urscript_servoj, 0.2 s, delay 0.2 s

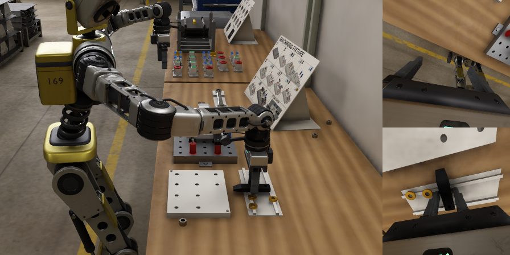R joints 76 66 -83 82 85 -83 -153, 467 -426 25, 0 0 -100, 19 98 0, 34. L joints 89 80 -70 126 101 -105 47, 322 321 182, 0 0 -100, 0 -100 0, 110. Torso joints 431. Base. Camera 58 -1453 690, 20 89 -41, 98 -21 2
servoj([1.3204, 1.1446, -1.4564, 1.4253, 1.4825, -1.4444, -2.6717]) # right
rq_move(177) # right
servoj([1.5546, 1.3949, -1.2254, 2.1975, 1.7661, -1.8383, 0.8285]) # left
rq_move(0) # left
set_torso([0.431])
set_base([0.000, 0.000, 0.0000])

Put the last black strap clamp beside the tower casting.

servoj([1.3190, 1.1453, -1.4560, 1.4258, 1.4821, -1.4432, -2.6719]) # right
rq_move(255) # right
